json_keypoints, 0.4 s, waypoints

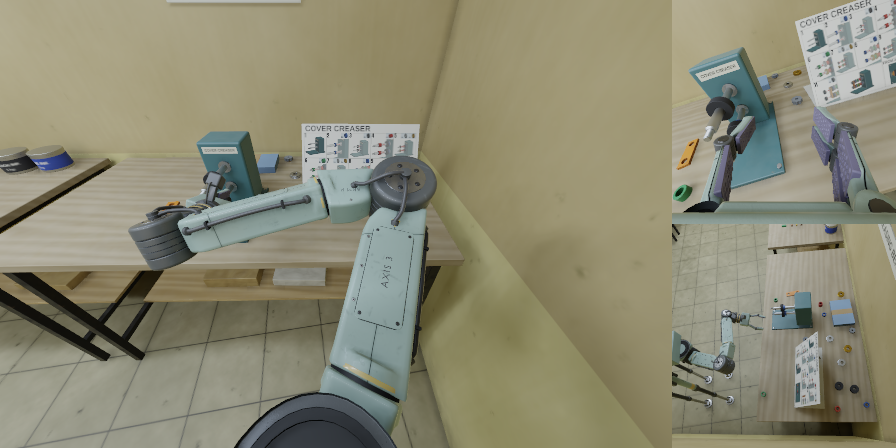R 750 122 191, 91 -25 -33, -34 -90 -26, 72. Base. Head -12 40. Camera 239 -17 506, 75 -15 -64, -20 -98 0
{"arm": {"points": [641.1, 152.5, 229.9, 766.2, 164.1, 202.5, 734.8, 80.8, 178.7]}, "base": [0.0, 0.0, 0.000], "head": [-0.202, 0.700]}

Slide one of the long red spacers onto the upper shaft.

{"arm": {"points": [667.2, 95.5, 292.5, 786.5, 102.7, 247.2, 746.1, 31.8, 214.6]}, "base": [-0.1, 0.1, 0.000]}
